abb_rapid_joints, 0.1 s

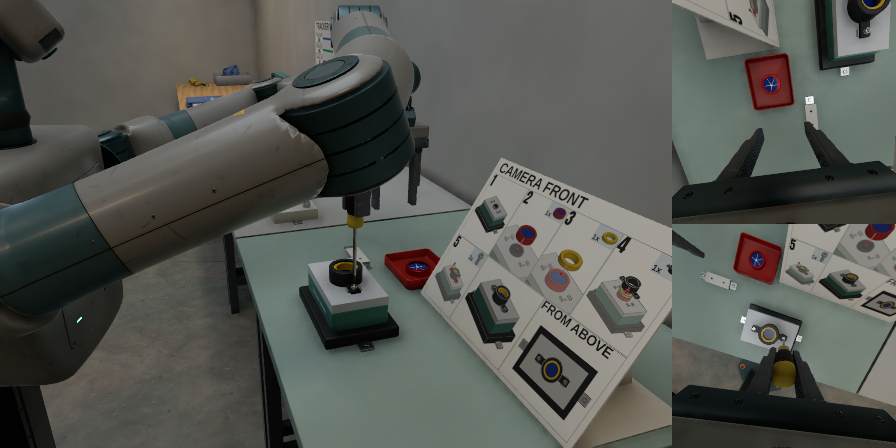R joints 111 2 -81 87 -69 100 -116, 510 112 231, -1 0 -100, 43 -90 0, 29. L joints 103 56 -89 93 98 -101 -37, 616 397 136, 0 0 -100, -97 -26 0, 75. Torso joints 603. Base. Camera 449 -659 511, 3 93 -37, 100 -4 -1
T_ROB_R: MoveAbsJ [110.8,1.6,-81.4,87.2,-69.3,99.6,-116.3], vmax, fine, tool0;
T_ROB_R: g_MoveTo 29.0;
T_ROB_L: MoveAbsJ [102.8,55.5,-88.9,93.3,97.6,-101.0,-36.6], vmax, fine, tool0;
T_ROB_L: g_MoveTo 74.8;
Set_torso [603.4];
Set_base [0.0,0.0,0.0];

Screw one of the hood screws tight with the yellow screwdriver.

T_ROB_R: MoveAbsJ [109.8,1.5,-80.5,87.7,-70.3,100.3,-127.3], vmax, fine, tool0;
T_ROB_R: g_MoveTo 19.5;
T_ROB_L: MoveAbsJ [102.8,55.5,-88.8,93.2,97.7,-101.1,-36.6], vmax, fine, tool0;
Set_base [0.1,0.0,0.0];
